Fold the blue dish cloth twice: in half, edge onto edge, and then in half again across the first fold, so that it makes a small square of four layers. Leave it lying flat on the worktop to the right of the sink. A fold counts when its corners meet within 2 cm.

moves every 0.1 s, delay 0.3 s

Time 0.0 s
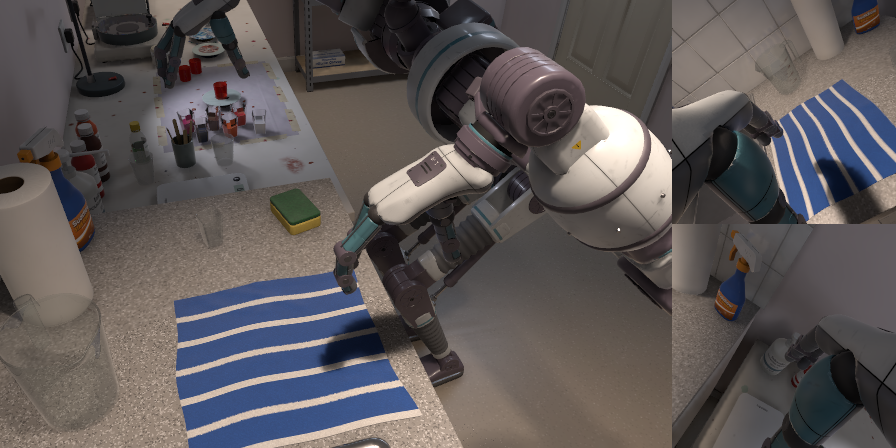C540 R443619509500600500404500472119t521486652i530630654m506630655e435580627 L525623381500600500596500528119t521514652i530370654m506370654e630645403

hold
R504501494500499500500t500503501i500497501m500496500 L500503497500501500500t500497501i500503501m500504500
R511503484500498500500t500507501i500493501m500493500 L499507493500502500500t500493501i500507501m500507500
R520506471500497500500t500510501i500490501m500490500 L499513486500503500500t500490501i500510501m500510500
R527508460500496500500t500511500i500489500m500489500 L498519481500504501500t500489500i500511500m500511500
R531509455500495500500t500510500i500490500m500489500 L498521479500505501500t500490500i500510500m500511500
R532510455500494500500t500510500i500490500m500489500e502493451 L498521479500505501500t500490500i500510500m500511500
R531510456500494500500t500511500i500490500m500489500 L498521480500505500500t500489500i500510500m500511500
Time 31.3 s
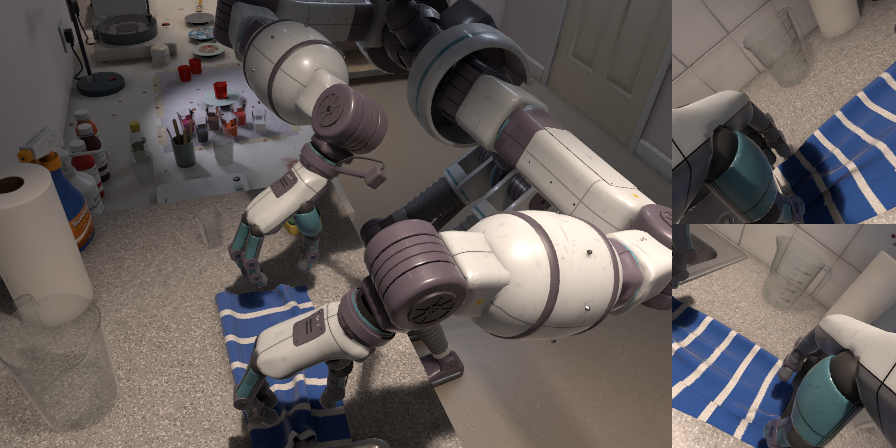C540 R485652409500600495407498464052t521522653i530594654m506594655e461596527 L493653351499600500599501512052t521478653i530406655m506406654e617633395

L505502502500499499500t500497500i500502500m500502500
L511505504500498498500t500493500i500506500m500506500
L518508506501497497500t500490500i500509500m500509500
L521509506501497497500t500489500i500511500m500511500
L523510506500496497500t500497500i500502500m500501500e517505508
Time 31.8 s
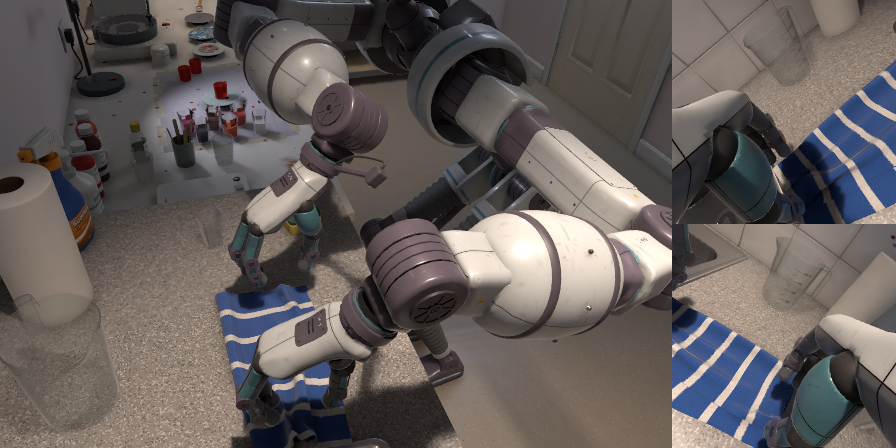C540 R485652409500600495407498464052t521522653i530594654m506594655e461596527 L495653351500600500599500513050t522477653i530407655m506407654e618633395

L522511507500496497500t501488497i500508498m500504499e519503509
L520514507501497497500t499500500i500502500m500502500e518504509
L517516505501498497500t500498500i500503500m500505500e512508507
L512516502t500500501m500501500e510506506
R500501500 L507515502t501486496i500509497m500504498
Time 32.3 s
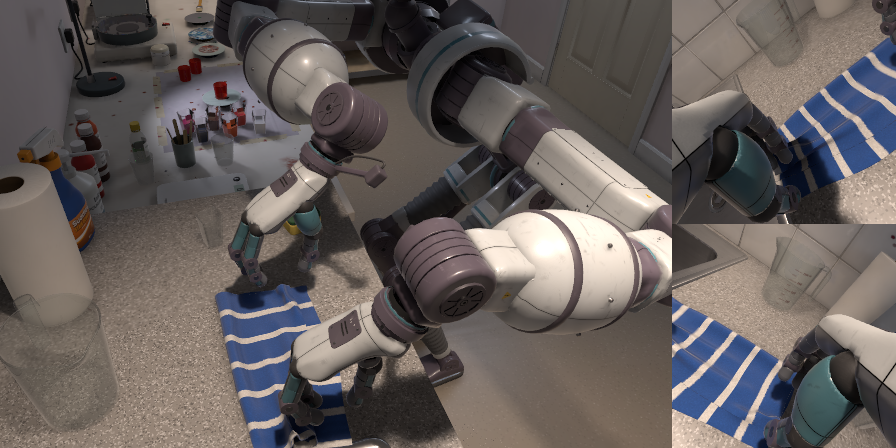C540 R485652409500600495407498464052t521522653i530594654m506594655e461596527 L506659355505600501598495519026t522464652i530419654m506416654e626636399

L504512501t500500501i500501500m500501500
L503508501t500496499i500503499m500502500
L504505501t499508502i500495502m500499501
L505503502500499500500
L507501502m500499501
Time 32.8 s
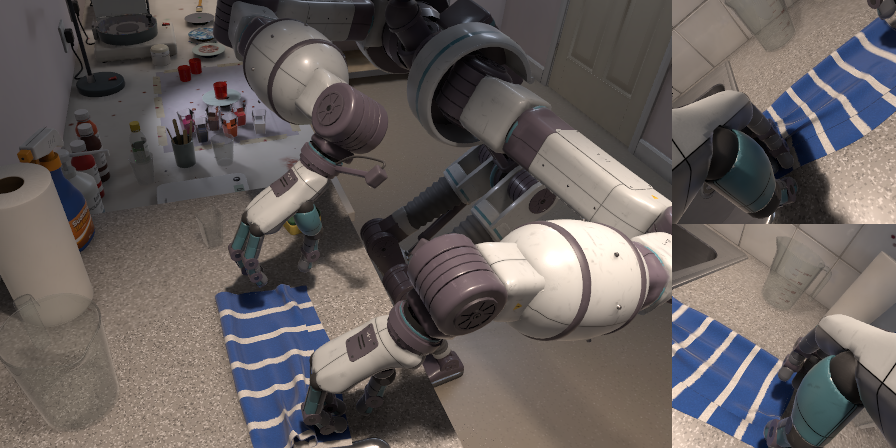C540 R485652409500600495407498464052t521522653i530594654m506594655e461596527 L511666356507600501598493520016t522459652i530424653m506420654e631639402

L509502503i500497501
L509502503
L509503503
L507503502
L506502501
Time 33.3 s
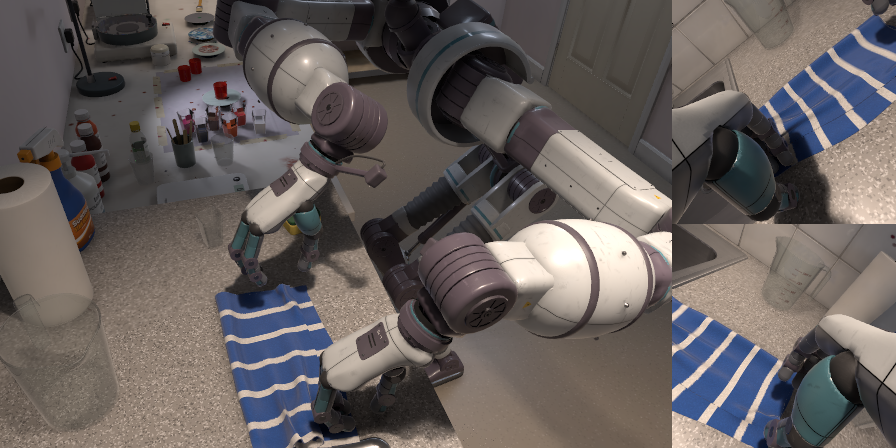C540 R485652409500600495407498464052t521522653i530594654m506594655e461596527 L514666358506600501598494521024t521464653i530420655m506419655e634641404

L503497500
L501491500500501500500
L498482499500501502500i500501500
L495477498499500503500
L488480496e490493493
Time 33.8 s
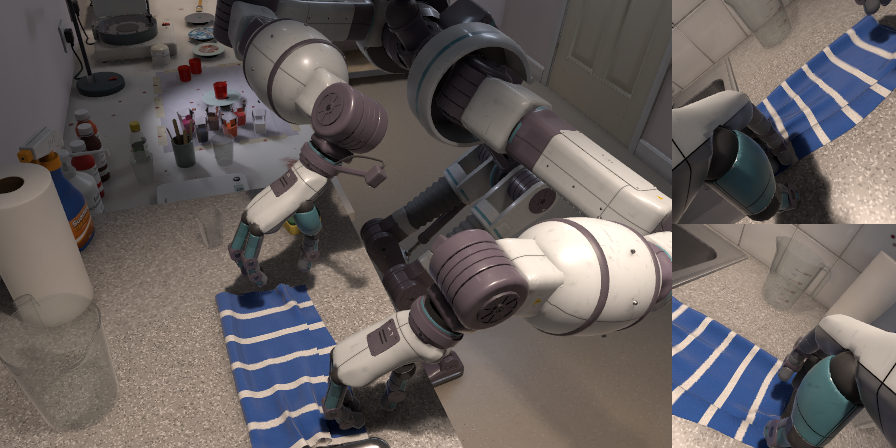C540 R485652409500600495407498464052t521522653i530594654m506594655e461596527 L517665359506600501598493521025t521464653i530419655m506419655e636642406

L481487493500500502500e487491491
L477492491500500503500e484491490
L477494491e485493491
L480495493499500502500e486494492
L486497496499500502500e491496495
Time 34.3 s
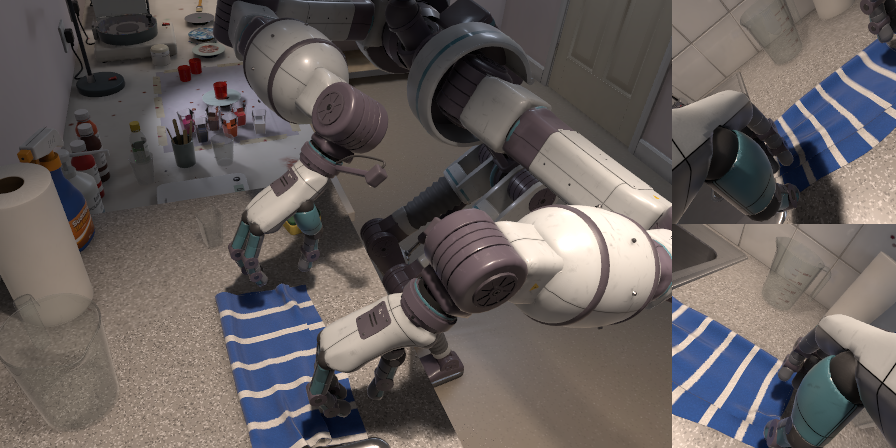C540 R485652409500600495407498464052t521522653i530594654m506594655e461596527 L511656356502600501598498520024t521464653i530420655m506419655e632640403

L493498497e497496498
Le500499500
L500500500
hold
Rt500502500i500499500m500498500 Lt500499500i500503500m500502500
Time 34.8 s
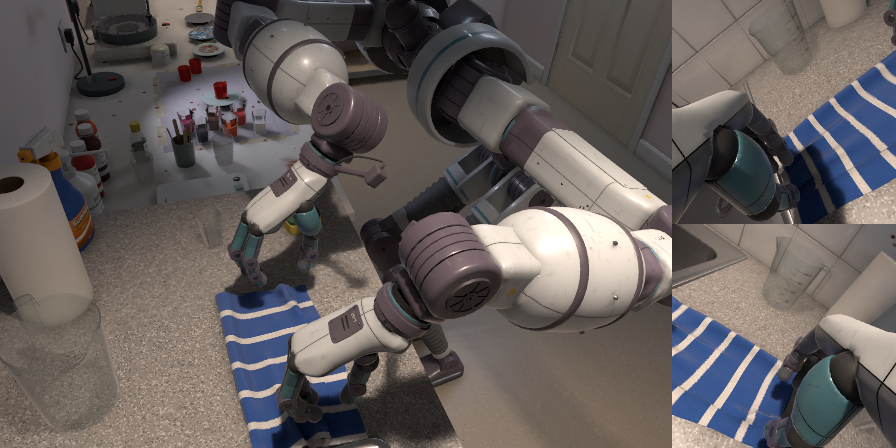C540 R485652409500600495407498464052t521522653i530594654m506594655e461596527 L503654353499600500598501520024t521464653i530420655m506419655e626637399

R500501501t500506500i500495500m500494500 L499501499i500502500m500501500
R500503503499500501500t500509500i500492500m500491500 L499503498500499500500t501494499i500505499m500503499
R500506505t500511500i500489500m500490500 L498505496t500499500i500502500m500502500
R500508507500500501500t500510500i500489500m500489500 L497507495500499500500t500497500i500502500m500503500
R499509508500500502500t500510500i500489500m500493500 L495508495500498500500t500495499i500505499m500502500
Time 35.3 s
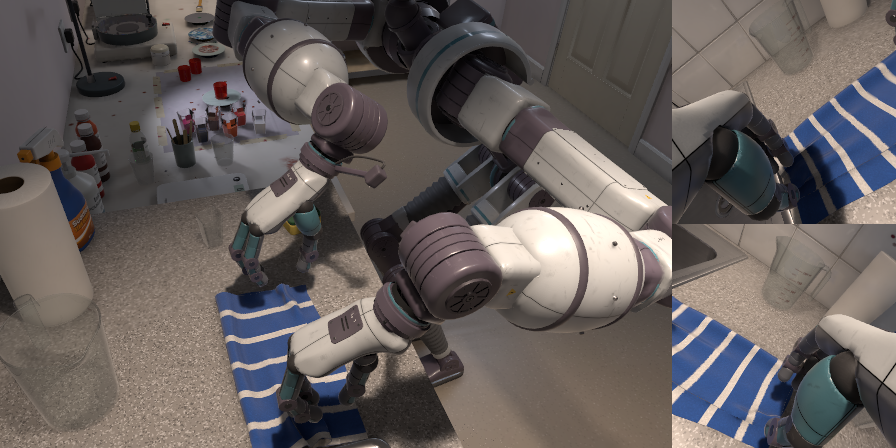C540 R485652409500600494407498464046t521525653i530591654m506591655e461596527 L503655353499600500598501521022t521464653i530422655m506421655e626637399

R499510508t500504500i500495500m500494500 L495509495t500501501i500501500m500501500
R500511506499500501500t500502500i500496500m500496500 L496509496500499500500t500499500i500501500m500501500
R500511505i501500500m500499500 L498509496500499500500t500502501i500497501
R500512503500500501500t500505499i500496499m500498499 L498510497i500498500
R500512502t500501500i500499500m500499500 L499510498
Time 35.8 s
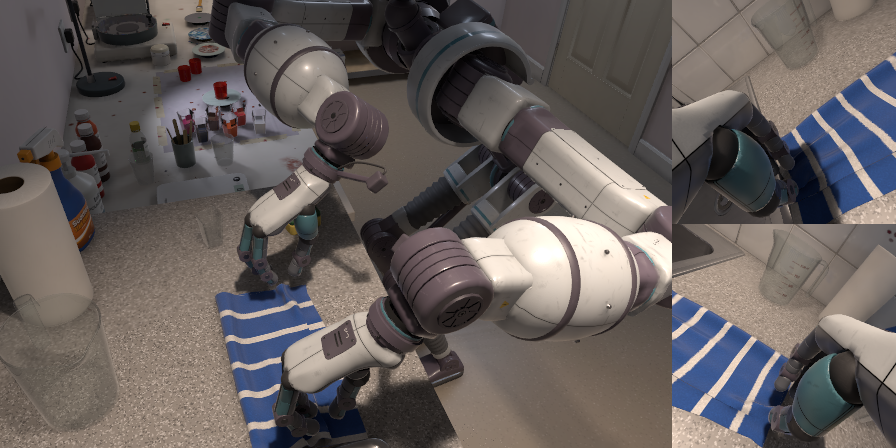C540 R485657413497600493407495464020t522538653i530577655m506578655e459596529 L501659351499600500597501523014t521460653i530426654m506424654e625637399

R501512501m500499500 L500509500m500499500
R500510500t500505498i500497499m500498499 L500509500
R500509500t500500501i500499500m500499500 L500507500
R499507500t500502500i500498500m500499500 L500506500
R500505500t500505499i500497499m500498499 L500504500
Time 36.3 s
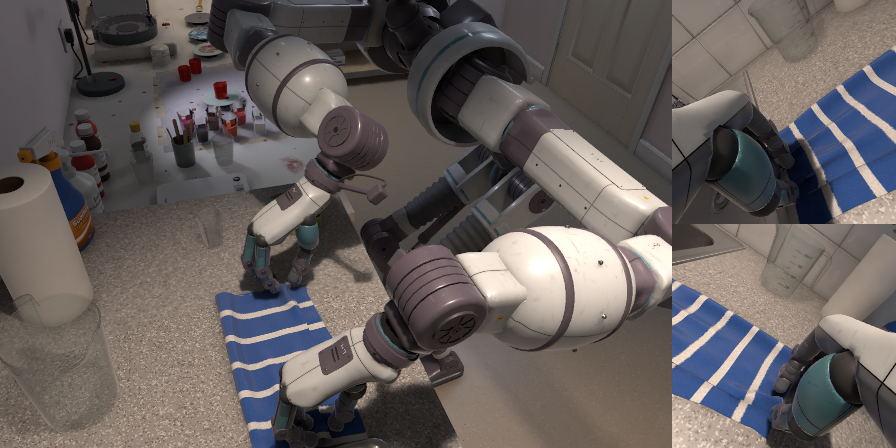C540 R485663414496600493407494464016t521540653i530575654m506576655e458599530 L500664350499600500597501524016t521461653i530424655m506424654e625637399

R500503500t500499500i500501500m500501500 L500503500
hold
Rt500496501
Rt500497501
hold
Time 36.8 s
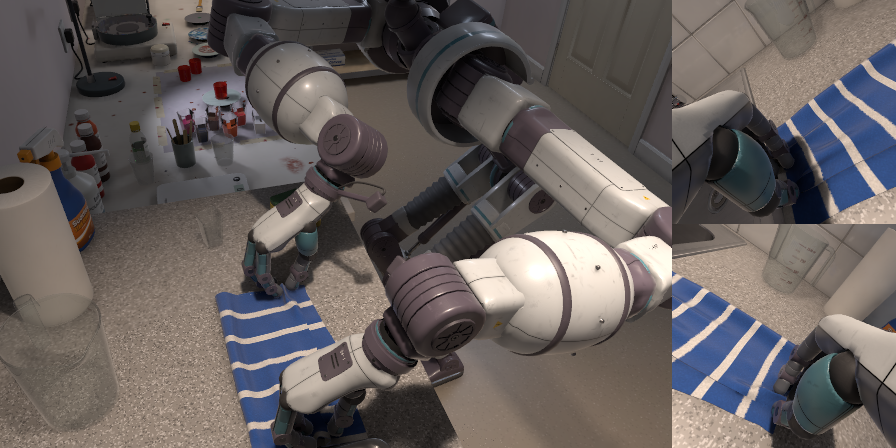C540 R485666414496600493407494464010t522544652i530573654m506574654e457600529 L500666350499600500597501524017t521461653i530424655m506423654e626637399

Rt500499501m500499501 Lt500497500i500501500m500502500
Rt500503500i500497500m500496500 Lt500494500i500505500m500505500
Rt500504500m500495500 L500501500
Rt500504500i500496500m500494499 Lt500495500i500505500m500505500
Rt500504500i500496500m500495500 Lt500495500i500505500m500505500
Rt500503500i500496500m500495500 Lt500495500i500505500m500505500
Rt500504500i500496500m500496500 Lt500495500i500506500m500505500
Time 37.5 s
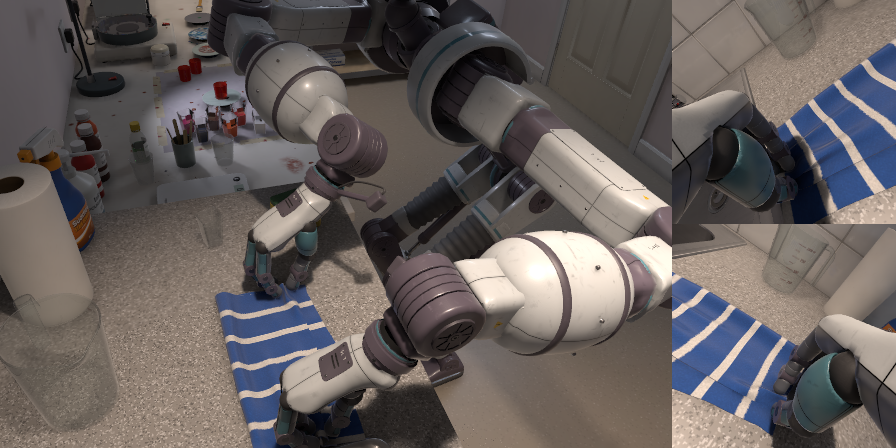C540 R485666414496600493407494464007t522545653i530572654m506572654e457600529 L500666350499600500597501524007t522456653i530428655m506428654e626637399

Rt500504500i500496500m500495500 Lt500494500i500506500m500505500
Rt500504500i500496500m500495500 Lt500494499i500507499m500505500
Rt500505500i500495500m500495500 Lt500495499i500507499m500506500
Rt500506500i500493500 Lt500489496i500508497m500503498
Rt500504499i500497499m500499500 Lt502477492i499516494m501506497
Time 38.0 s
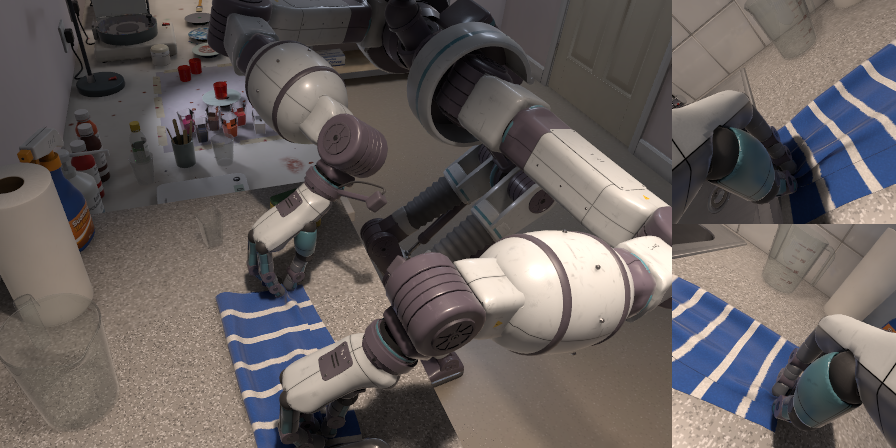C540 R485666414496600493407494464000t522549653i530568655m506564654e457600529 L500666350499600500597501524000t522452655i530433656m506434655e626637399

Rt501515495i499488496m501496498 Lt503464485i498523490m501510494
R500502500t503528489i499479492m501492496 Lt504461483i498524489
Rt504538483i498475488m501489494
Li497518491
Ri495478490 L500502499
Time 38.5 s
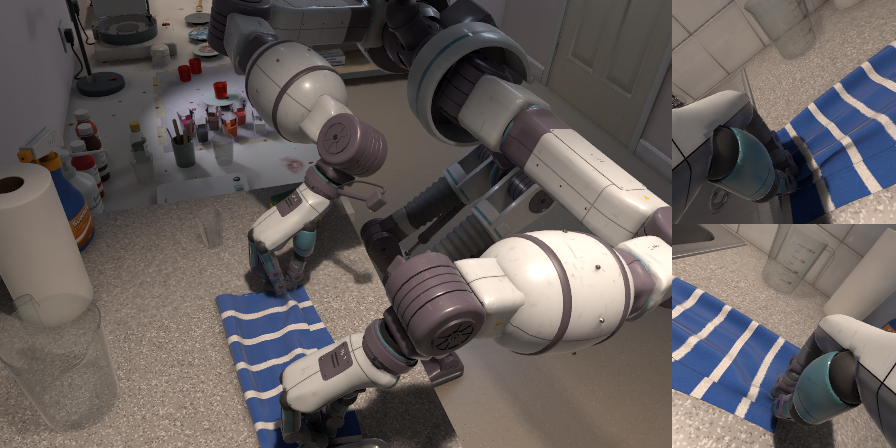C540 R485665414496600493407494464000t521548654i530565656m506559654e457600529 L500666350499600500597501524000t521451654i531439655m506438654e626637399

Ri496477489
hold
hold
Lm501511494
hold
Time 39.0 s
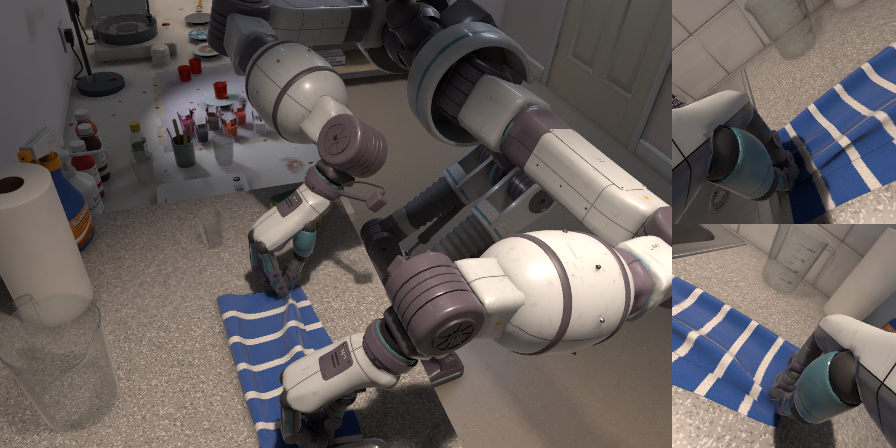C540 R485666414496600493407494464000t519552653i531564655m505558653e457600529 L500666350499600500597501524000t519448653i531441654m506437655e626637399

hold
Lt508470486
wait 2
R500498500 L500498500
R500494500 L500494500
R500490500 L500489500
R501487500 L501487500
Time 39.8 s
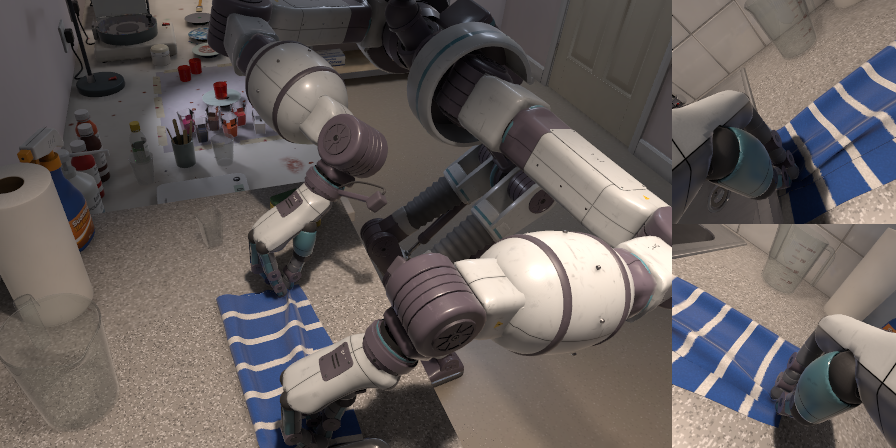C540 R485666414496600493407494464000t518552653i530564655m505558653e457600529 L500666350499600500597501524000t518444652i531441654m505437654e626637399

R502486500 L501486501
R502487500 L502487501
R501492500 L501492500
hold
L500500500t504504501i499495501m501498500
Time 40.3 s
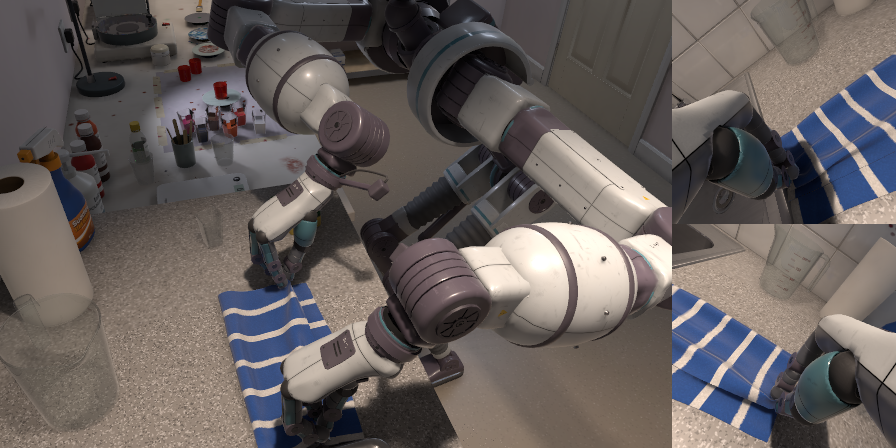C540 R486660414496600493407494464000t518552653i530564655m505558653e458598530 L501660350499600500597501524000t518444652i531441654m505437654e625637399

hold
hold
Lt503495498i499503498m500502499
Lt503493497i500505498m500503499
Lt503495498i500503499m500502499
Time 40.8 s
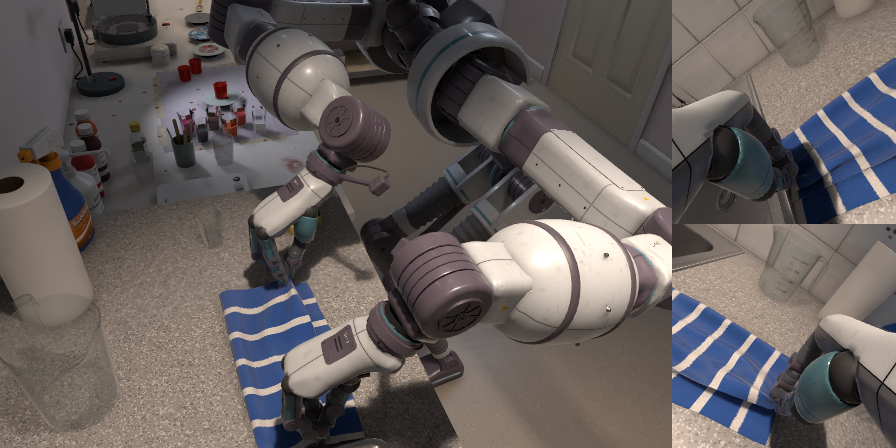C540 R486659414496600493407494464000t518552653i530564655m505558653e458597530 L501659350499600500597501524000t518446652i531437655m506435654e625637399

Lt503499499i500501500m500501500
Lt502502500i500498500m499500500
hold
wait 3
R503500501
R505501501
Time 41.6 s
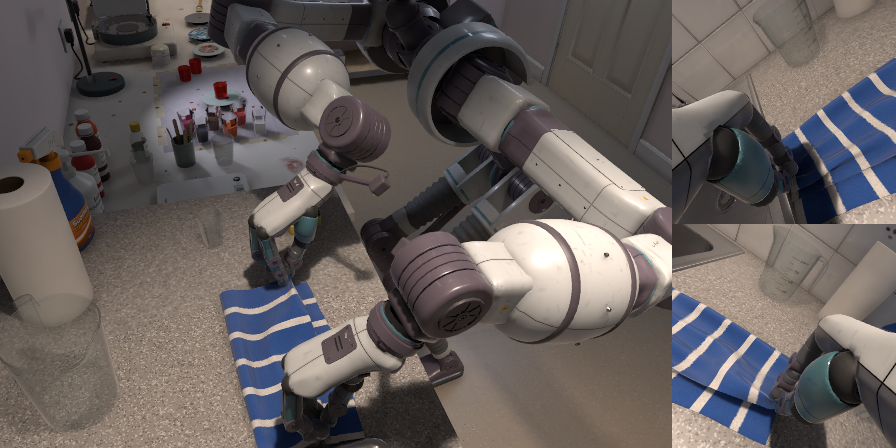C540 R486659414496600493407494464000t518552653i530564655m505558653e458597530 L501659350499600500597501524000t519448652i531435654m505436654e625637399

R507503500 Lm501500500
R506504500
R505505500
R502505501 Lt501499500m500501500
R501504501
Li500501500
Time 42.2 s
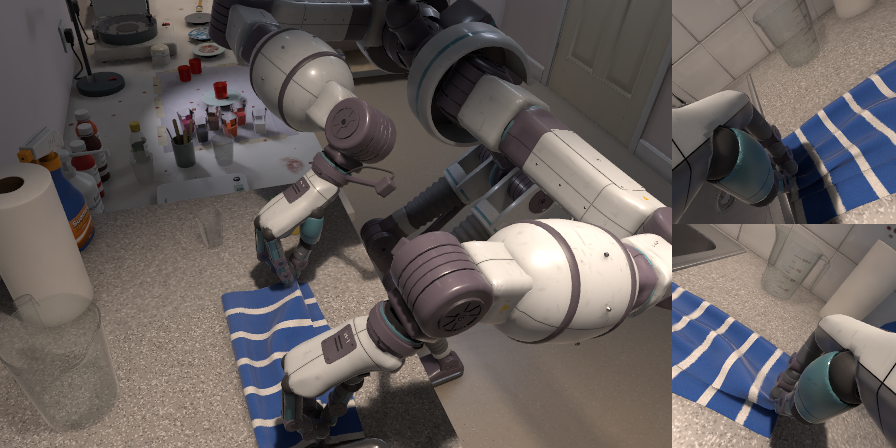C540 R488660415496600493407494464000t518552653i530564655m505558653e459597529 L501659350499600500597501524000t519448652i531435654m505436655e625637399

hold
Lm501501499
Rt507533485i498477489m502492495
Rt505520491i499489494m501500498
Rt503494499i499511501m500518502
Rt502475500i499522499m500529502
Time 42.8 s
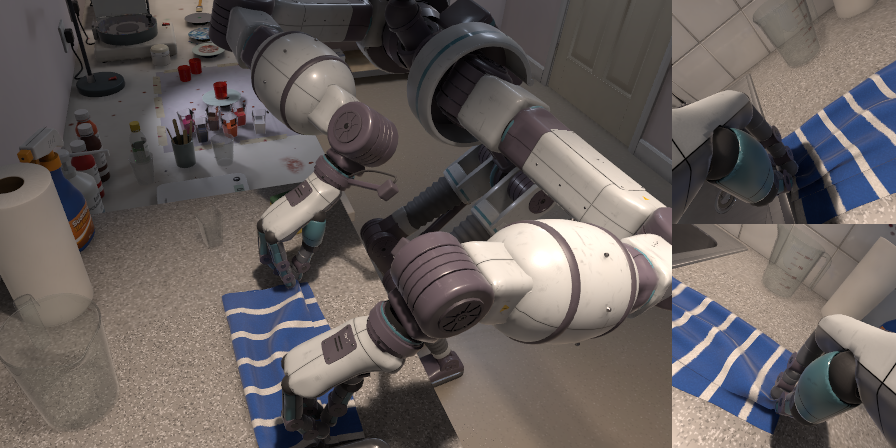C540 R489661415496600493407494464000t518552653i530564655m505558653e459598529 L501659350499600500597501524000t519448652i531435655m506436655e625637399

Rt503472502i499522500m499524503
Rt501476501i500519499m501515500
Rt500490500i500508499m501507499
Ri500502500
hold
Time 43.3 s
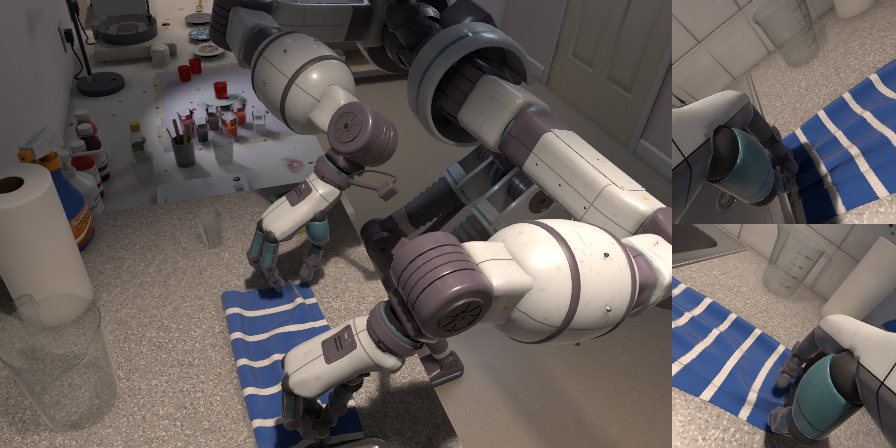C540 R489661415496600493407494464034t521531653i530586655m505585655e459598529 L501659350499600500597501524000t519448652i531435655m506436654e625637399

hold
Rt500501500
hold
R501500500
R502499500
R503498500
R503496501
R503493501
